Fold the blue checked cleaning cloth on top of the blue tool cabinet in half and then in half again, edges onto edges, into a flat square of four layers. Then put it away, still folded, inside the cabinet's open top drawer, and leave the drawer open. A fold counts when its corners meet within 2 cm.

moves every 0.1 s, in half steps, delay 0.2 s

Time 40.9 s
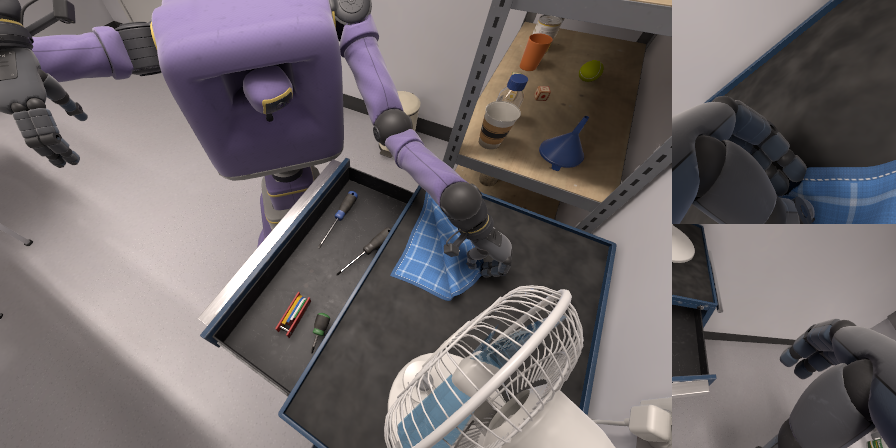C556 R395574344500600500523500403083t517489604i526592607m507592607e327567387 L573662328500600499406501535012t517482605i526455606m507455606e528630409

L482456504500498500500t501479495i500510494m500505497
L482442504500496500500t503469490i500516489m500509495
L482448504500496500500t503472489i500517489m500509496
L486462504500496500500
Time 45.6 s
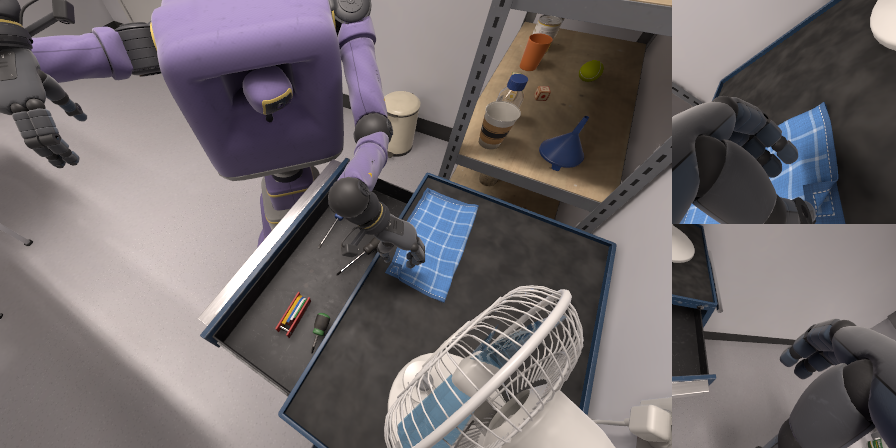C556 R395574344500600500523500403083t517489604i526592607m507592607e327567387 L525649329504600500402504518040t517487606i526432607m507432607e518630406

L511488511500536503500
L514486511500534503500
L514488511502534501500
L514488511502534501500
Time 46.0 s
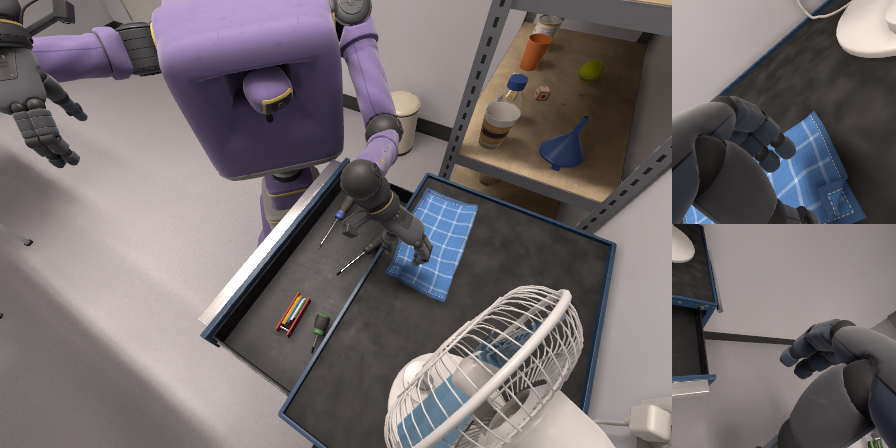C556 R395574344500600500523500403083t517489604i526592607m507592607e327567387 L527647330503600499409503541044t517490606i526430607m507430607e524633409

L513490513500534503500
L513488513500536503500
L514488514499534502500e535500520
L513490513499528502500
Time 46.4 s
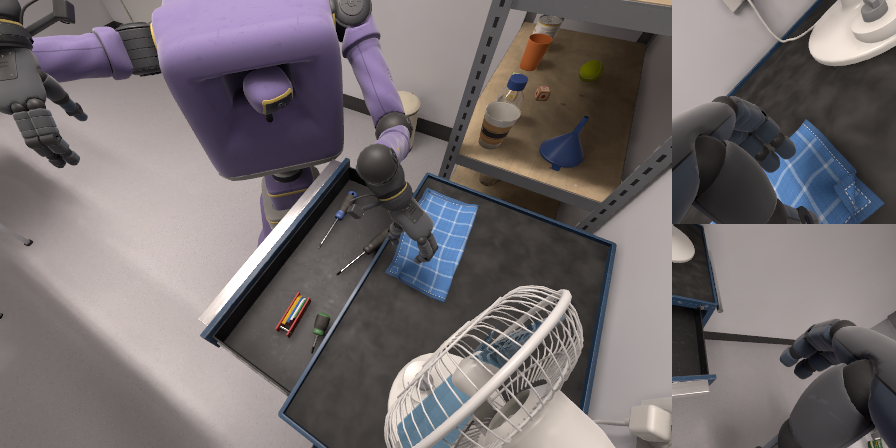C556 R395574344500600500523500403083t517489604i526592607m507592607e327567387 L530645332501600500422501563044t517490606i526430607m507430607e530635414

L510492510502522501500
L505494504502512501500
hold
hold
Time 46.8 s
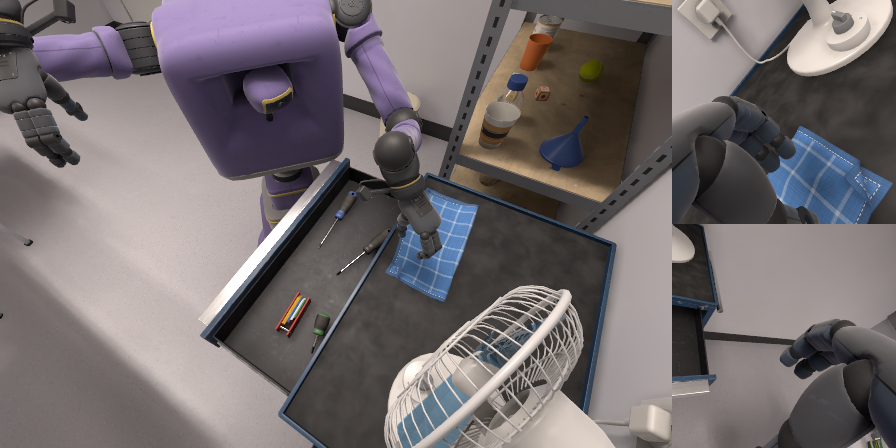C556 R395574344500600500523500403083t517489604i526592607m507592607e327567387 L533643334500600500438500578044t517490606i526430607m507430607e537636418

hold
L502500504500514500500t500493500i500506500m500506500
L503502502500528500500t500487500i500512500m500512500
L503504502499532502500t500487500i500512500m500512500
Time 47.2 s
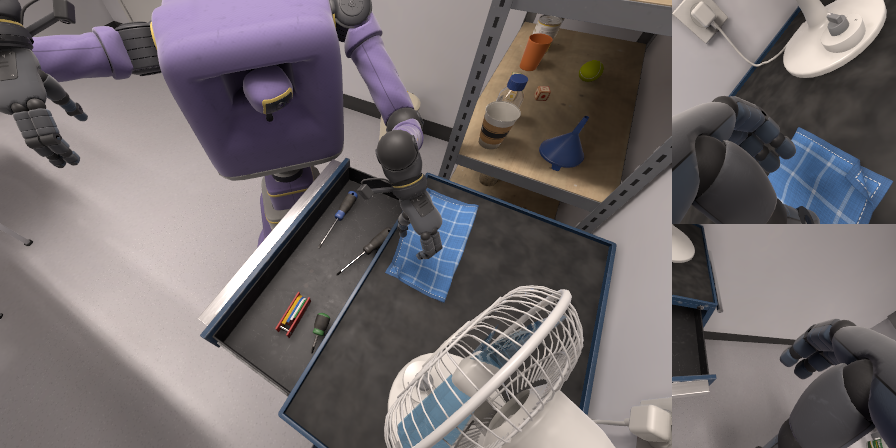C556 R395574344500600500523500403083t517489604i526592607m507592607e327567387 L533643334500600500440500580044t517490606i526430607m507430607e537636418

L503504502499534502500t500489500i500511500m500511500
L503504502498536499500t500494498i500505498m500503499
L504504501498536499500t500498500i500504500m500504500
L503504500500534500500t500498499i500504499m500502499
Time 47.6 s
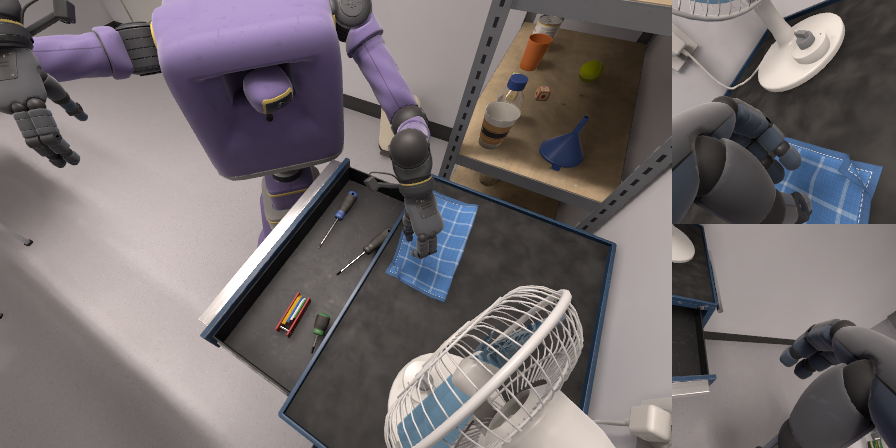C556 R395574344500600500523500403083t517489604i526592607m507592607e327567387 L533644334500600500462500592017t517476606i526444607m507444607e540636421

L504504501500534500500t501488496i500511496m500506498
L504504501499536502500t500498500i500502500m500501500
L503504502499536502500t501490497i500507497m500503499
L503504502500534500500t499504501i500499501m500498501
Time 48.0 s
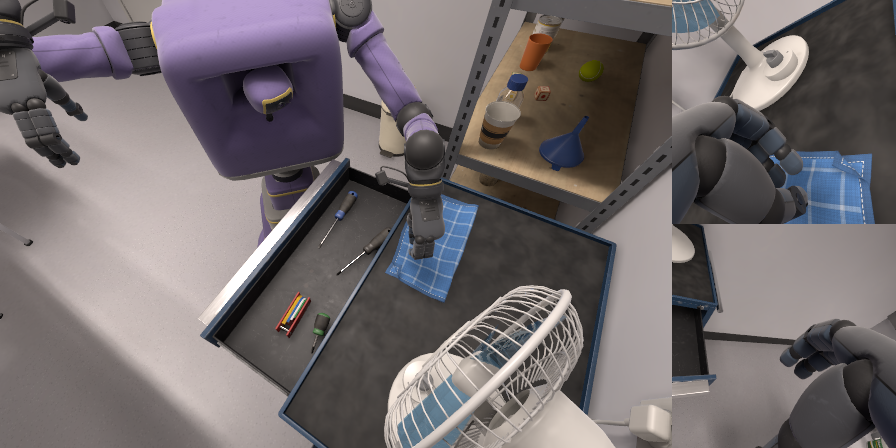C556 R395574344500600500523500403083t517489604i526592607m507592607e327567387 L534646334500600500488500599004t517469604i526449605m507449605e544636423

L503504500500534500500t499505502i500497502m500497502
L503504500500536500500
L504504501497536500500i500497501m500497501
L503504502497534500500
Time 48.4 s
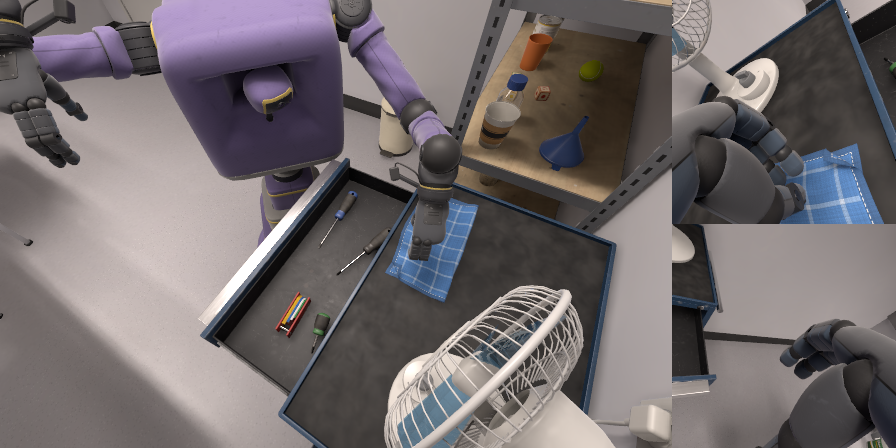C556 R395574344500600500523500403083t517489604i526592607m507592607e327567387 L535648333500600501518500598009t517472605i526448607m507448607e546633423

L503504502500534500500
L504504501500536500500
L503506500500536500500
L502506501500536500500
